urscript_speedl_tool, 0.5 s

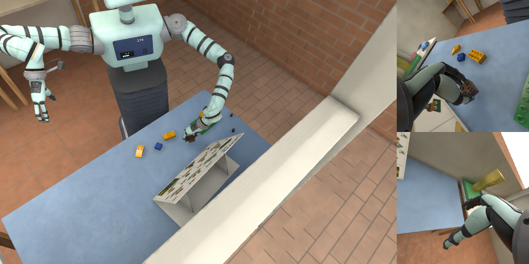R -499 752 579, 0 100 0, 2 0 -100, 81, tips 13 -10 103, 18 89 104, 3 89 105. L 24 1101 695, 0 100 0, 94 0 33, 26, tips 12 -18 104, 17 -57 105, 3 -57 105. Camera 1156, 5 83 55, 100 -6 0

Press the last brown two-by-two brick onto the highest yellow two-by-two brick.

speedl(in_tool([0.000, 0.000, 0.000, 0.00, 0.00, 0.00]), a=5) # right
rq_move(0) # right
set_thumb([0.000, 0.000, 0.000]) # right
set_index([0.000, 0.000, 0.000]) # right
set_middle([0.000, 0.000, 0.000]) # right
speedl(in_tool([0.058, 0.062, -0.138, 0.00, 0.00, -0.28]), a=5) # left
rq_move(219) # left
set_thumb([0.000, 0.000, 0.000]) # left
set_index([0.000, 0.000, 0.000]) # left
set_middle([0.000, 0.000, 0.000]) # left
